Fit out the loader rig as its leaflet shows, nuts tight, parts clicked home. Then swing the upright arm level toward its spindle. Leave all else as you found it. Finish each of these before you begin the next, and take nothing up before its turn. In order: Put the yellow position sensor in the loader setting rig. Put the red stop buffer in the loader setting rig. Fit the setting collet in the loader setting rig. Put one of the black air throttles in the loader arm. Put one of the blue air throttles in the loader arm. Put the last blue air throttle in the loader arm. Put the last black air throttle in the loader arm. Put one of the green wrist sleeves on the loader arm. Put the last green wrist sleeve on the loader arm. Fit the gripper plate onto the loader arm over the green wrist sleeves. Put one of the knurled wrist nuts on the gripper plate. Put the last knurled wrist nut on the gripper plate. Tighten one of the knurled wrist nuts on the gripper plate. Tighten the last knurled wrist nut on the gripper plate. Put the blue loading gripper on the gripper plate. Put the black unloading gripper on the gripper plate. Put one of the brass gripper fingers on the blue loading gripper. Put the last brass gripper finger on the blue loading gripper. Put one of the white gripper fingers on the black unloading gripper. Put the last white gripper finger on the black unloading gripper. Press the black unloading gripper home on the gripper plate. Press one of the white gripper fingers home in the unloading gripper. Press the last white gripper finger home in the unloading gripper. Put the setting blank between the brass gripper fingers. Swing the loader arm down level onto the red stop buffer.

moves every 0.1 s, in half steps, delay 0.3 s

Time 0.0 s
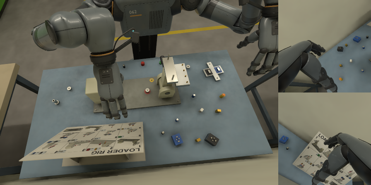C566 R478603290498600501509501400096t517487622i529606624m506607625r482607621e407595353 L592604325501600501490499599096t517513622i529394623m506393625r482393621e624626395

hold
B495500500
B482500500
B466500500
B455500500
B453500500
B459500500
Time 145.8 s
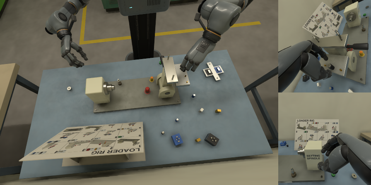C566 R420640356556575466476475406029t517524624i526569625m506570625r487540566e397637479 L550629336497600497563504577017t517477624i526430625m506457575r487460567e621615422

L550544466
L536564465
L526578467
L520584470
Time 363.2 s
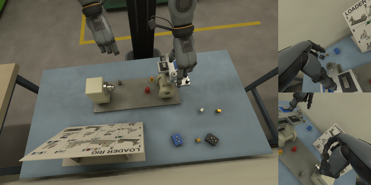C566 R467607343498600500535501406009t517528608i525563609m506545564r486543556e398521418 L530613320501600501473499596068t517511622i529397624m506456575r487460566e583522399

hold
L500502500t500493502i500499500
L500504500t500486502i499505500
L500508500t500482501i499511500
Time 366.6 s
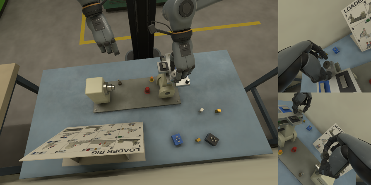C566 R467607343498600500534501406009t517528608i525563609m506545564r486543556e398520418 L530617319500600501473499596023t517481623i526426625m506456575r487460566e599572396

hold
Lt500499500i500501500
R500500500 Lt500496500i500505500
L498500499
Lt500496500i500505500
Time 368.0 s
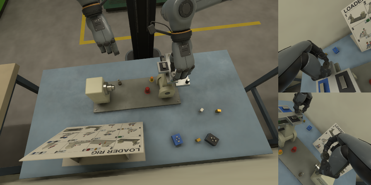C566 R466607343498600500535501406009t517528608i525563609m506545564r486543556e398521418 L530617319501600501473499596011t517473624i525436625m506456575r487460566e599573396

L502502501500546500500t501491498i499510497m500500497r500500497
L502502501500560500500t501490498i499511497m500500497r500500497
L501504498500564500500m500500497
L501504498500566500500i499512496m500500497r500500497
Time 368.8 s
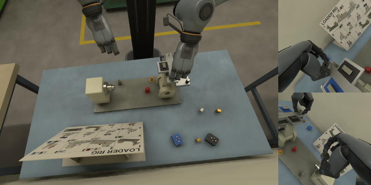C566 R466607343498600500534500406009t517528608i525563609m506545564r486543556e398521418 L529617319501600500535500594009t516472623i525438625m506456568r487459560e606571403

L501504498500566500500
L501504498500566500500m500499498r500499499
L501502498500566500500
L499502497500566500500
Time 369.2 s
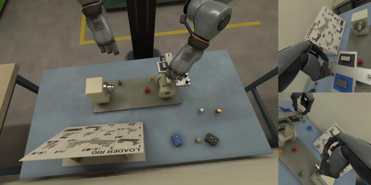C566 R466607343498600500534500406009t517528608i525563609m506545564r486543556e398521418 L529618318501600499575500567009t517472623i525438625m506456565r487459557e605570402

L499504497500566500500
L498504499501566498500
L498504499501566498500
L498502499503566499500
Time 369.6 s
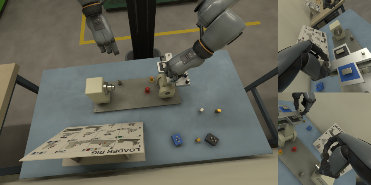C566 R466607343498600500534500406009t517528608i525563609m506545564r486543556e398521418 L528618318501600498597500524010t517472623i525438624m506455563r486458557e598572396

L498504499501566498500
L498504499500568500500
L497502501500568500500
L497502501501564498500
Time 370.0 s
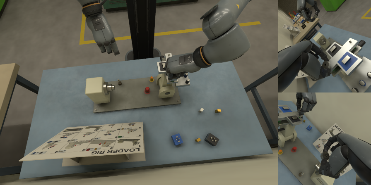C566 R467607343498600500535500406009t517528608i525563609m506545564r486543556e398521418 L528618318500600498597500475009t517472623i525438624m506455563r486458557e586573388

L497504501501552498500
L497504501499538497500
L497504501499522497500
hold
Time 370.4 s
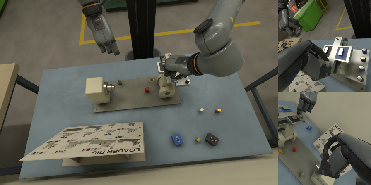C566 R467607343498600500535500406009t517528608i525563609m506545564r486543556e398521418 L527618319499600498575500434010t517472623i525438624m506455563r486458557e569570382

hold
L498502499
L498500499
L498498499
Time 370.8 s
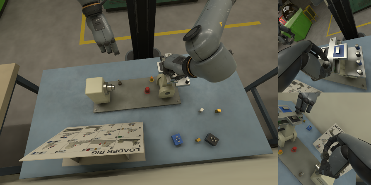C566 R467607343498600500535500406009t517528608i525563609m506545564r486543556e398521418 L527618319499600498565499424010t517473623i525438624m506455563r486458557e566569382

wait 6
Lt500495499i499505499
Lt500501500i500501500
Li500499500
Lt500502500i500499500
Lt500502500i500498500
Lt500503500i500498500
Lt500505500i501493500m500501504r500501504
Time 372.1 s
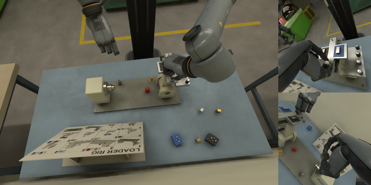C566 R466607343498600500534500406009t517528608i525563609m506545564r486543556e398521418 L527617319500600498565499424013t517475623i525436625m506455563r486458557e565569382

Lt500503500m500502507r500501505
Lm500501509r500501505
Lr500501505
Lm500499504r500501505
L500500500502500501500m500499503
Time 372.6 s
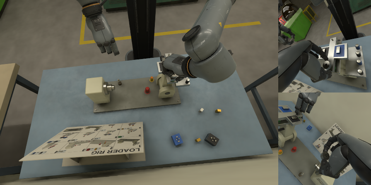C566 R466607343498600500534501406009t517528608i525563609m506545564r486543556e398521418 L527617319500600498565499424019t517479623i526430625m506456567r487459560e565569381

L500500500503490499500m500500502
L498500499501472498500
L501500498500450500500e571512518
L505498499499426502500
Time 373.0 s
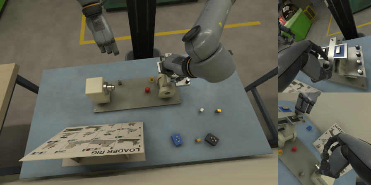C566 R466607343498600500534501406009t517528608i525563609m506545564r486543556e398521418 L527617319499600499565499424020t517479623i526428625m506456574r487460566e565569381

L505500499499414502500
L504500500500410500500
L502498501500410500500e590504552
L502500501499410502500
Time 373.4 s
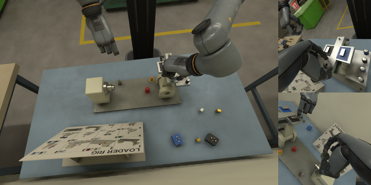C566 R466608343498600500535501406009t517528608i525563609m506545564r486543556e398521418 L527618318501600499591499460020t517479623i526428625m506456575r487460566e584573387

L502500501499408502500
L503500502499410502500
L503498502499410502500
L503500502499410502500
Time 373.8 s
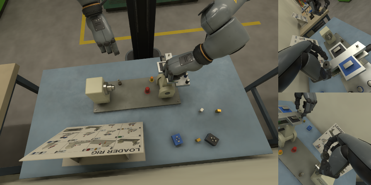C566 R466607343498600500534501406009t517528608i525563609m506545564r486543556e398520418 L528618318502600500597498525020t517479623i526428625m506456575r487460566e600573398

L501500503498410499500
L501500503498410499500e498504499
L499500502498410499500
L499500502498410499500
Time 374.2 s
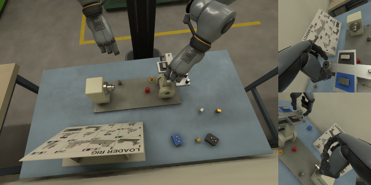C566 R467607343498600500535501406009t517528608i525563609m506545564r486543556e398520418 L529617318501600501566498575020t517479623i526428625m506456575r487460566e606571402

L502500501498420499500
L502500501499438497500
L500500500499460497500e475500479
L500500500499482497500
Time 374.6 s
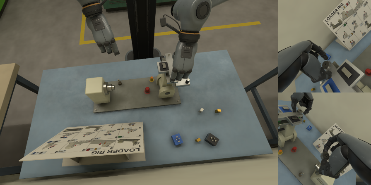C566 R467607343498600500534501406009t517528608i525563609m506545564r486543556e398520418 L530617319500600502505498600020t517479623i526428625m506456575r487460566e603573400

hold
hold
hold
Lt500496500i500505500
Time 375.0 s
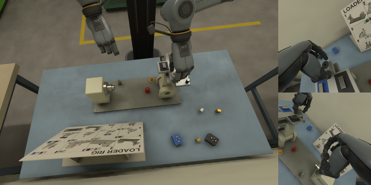C566 R466608343498600500535501406009t517528608i525563609m506545564r486543556e398521418 L530618319500600501473499596020t517479623i526428625m506456575r487460566e598574396

hold
Li500505500
Lt500497500i500505500
Lt500497500i500505500
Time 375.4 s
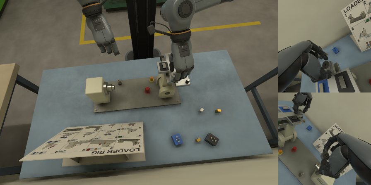C566 R466607343498600500535501406009t517528608i525563609m506545564r486543556e398521418 L530618319501600501473499596016t517476623i525432625m506456575r487460566e598574396

Li500505500
Lt500496500i500501500
Lt500498500i500504499
Lt500494498i499508497m500500497r500500498
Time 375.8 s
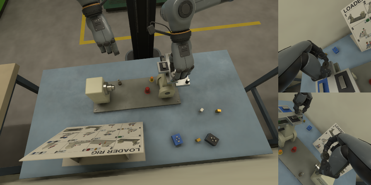C566 R466608343498600500535501406009t517528608i525563609m506545564r486543556e398521418 L530617319501600501473499596011t517474623i525436625m506456575r487460566e598574396

Lt501491497i499511496r500500497
Lm500500497
L502500501t501490498i499511497m500500497r500500497
Lm500500497r500500497
L502502501m500500497
Lt501490498i499512496m500500497r500500497
Lt501489498m500500497
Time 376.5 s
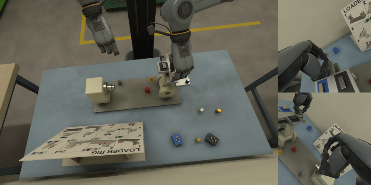C566 R466608343498600500534501406009t517528608i525563609m506545564r486543556e398521418 L530618319501600501473499596009t517473623i525438625m506456570r487460562e598574396

Lm500500497r500499497
Lm500500497
hold
Lm500499498r500499499
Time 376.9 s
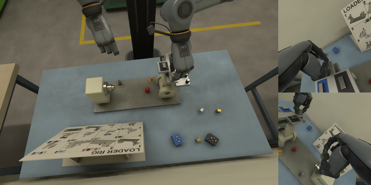C566 R466607343498600500534500406009t517528608i525563609m506545564r486543556e398521418 L530618319501600501473499596009t517472623i525438625m506456566r487459559e598574396

L502502501
hold
L502500501500508500500
L502500501500520500500
L502502501500536500500
L501502498502554501500
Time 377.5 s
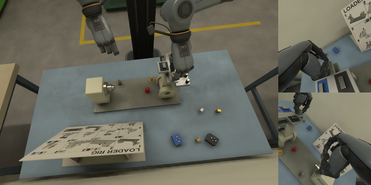C566 R466608343498600500534501406009t517528608i525563609m506545564r486543556e398521418 L530618319501600501473499596009t517472623i525438625m506455563r487458557e598574396

L501500498502564501500
L501500498499566502500
L501502498499566502500
L501502498500566500500
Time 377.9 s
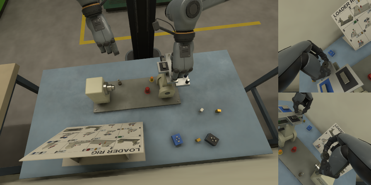C566 R466607343498600500535500406009t517528608i525563609m506545564r486543556e398521418 L529618319501600502505498600009t517472623i525438625m506455563r487458557e603573400

L501500498500566500500
L501500498499566502500
L500500496499566502500
L499500497500566500500
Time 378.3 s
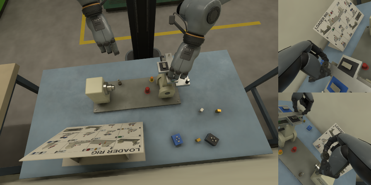C566 R466607343498600500535500406009t517528608i525563609m506545564r486543556e398521418 L529618319502600501551498586009t517472623i525438625m506455563r487458557e606571403

L499500497500566500500
L500500496501566503500
L499500497501566503500
L498500496500566500500
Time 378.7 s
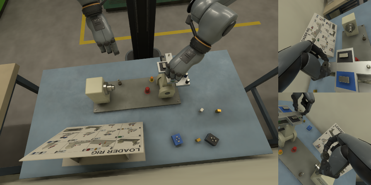C566 R466607343498600500534500406009t517528608i525563609m506545564r486543556e398521418 L529618318502600500585498552009t517472623i525438625m506455563r487458557e603571400

L498500496500566500500
L497500498500566500500
L497500498500566500500
L497500498500568500500
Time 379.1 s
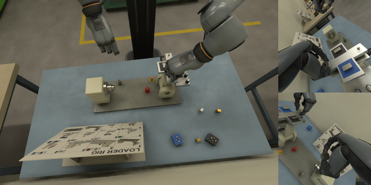C566 R467607343498600500535500406009t517528608i525563609m506545564r486543556e398521418 L528618318501600500600499505009t517472624i525438625m506455563r487458557e593574393

L497500498500566500500
L497500498500566500500
L497500498500560500500
L496500500500548500500
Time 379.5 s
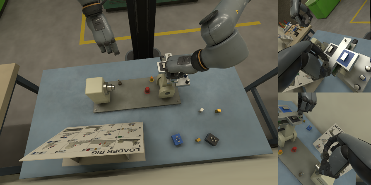C566 R467607343498600500535500406009t517528608i525563609m506545564r486543556e398521418 L528618319500600499591500458009t517473624i525438625m506455563r487458557e579572385

L496500500498530499500
hold
L497500498500504500500
hold
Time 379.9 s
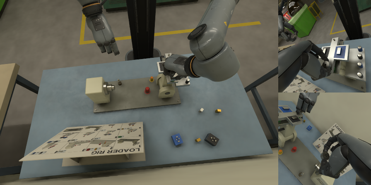C566 R467607343498600500535500406009t517528608i525563609m506545564r486543556e398521418 L527618319499600500568500426009t517473624i525438625m506455563r487458557e566569382

hold
hold
L498500499
hold
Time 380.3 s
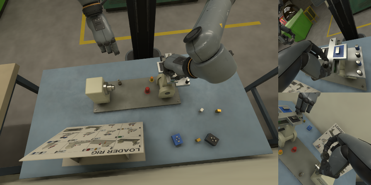C566 R467607343498600500535500406009t517528608i525563609m506545564r486543556e398521418 L527618319500600500565500424009t517473624i525438625m506455563r487458557e564569381

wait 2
Lt501493498i499506498
Lt500499500i500501500
Lt500501500i500499500
Lt500502500i500499500
Lt500502500i500498500
Lt500502500i500498500
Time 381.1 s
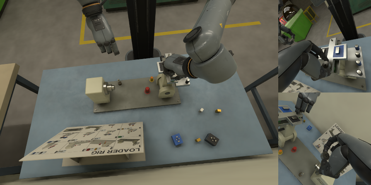C566 R467607343498600500534500406009t517528608i525563609m506545564r486543556e398521418 L527618319500600499565500424011t517474624i525437625m506455563r487458557e564569381

Lt500506500i501492500m500501503r500501503
Lt500505500i501491500m500500506r500501505
Lt500503500i501491500m500499507r500501505
Li501494500m500500506r500501506
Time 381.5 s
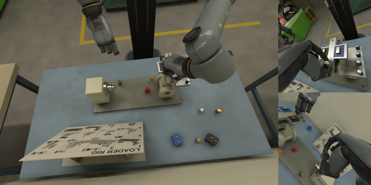C566 R466607343498600500534501406009t517528608i525563609m506545564r486543556e398521418 L527618319499600499565500424016t517477624i525434625m506456564r487458558e564569381

Lm500501505
L498498499498500499500t500499500m500501504r500500503
L495496497498492499500i500500499r500500502
L497498498498476499500i500503500
